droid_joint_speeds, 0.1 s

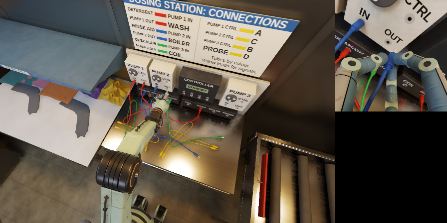R joints -8 25 106 3 -29 81, 698 99 1105, 94 12 -33, 16 -98 10, 11, tips 0 -14 146, 11 5 145, -12 8 145. Torso joints 280. Base. Camera 199 -141 1909, 44 20 -88, 38 -93 -2

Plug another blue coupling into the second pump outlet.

[-0.05, 0.20, -0.26, 0.05, 0.20, -0.12, 1.00, 0.000, 0.000, 0.000, 0.000, 0.000, 0.000, 0.000, 0.000, 0.000, 0.000, 0.000, 0.000, 0.00]
